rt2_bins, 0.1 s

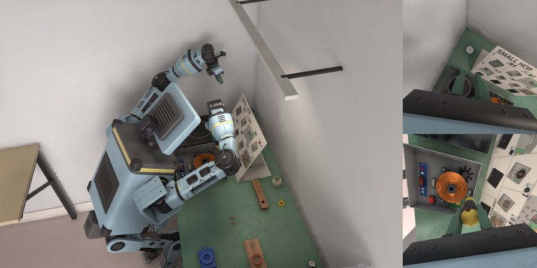R 491 -6 215, 2 1 -100, 99 15 2, 31. L 662 270 353, 29 -1 -96, 0 -100 1, 22. Base. Camera -68 -1159 1454, 28 67 -68, 89 -44 -8

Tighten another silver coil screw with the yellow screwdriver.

0 128 128 128 128 127 84 205 128 128 128 128 128 128 204 128 128 128
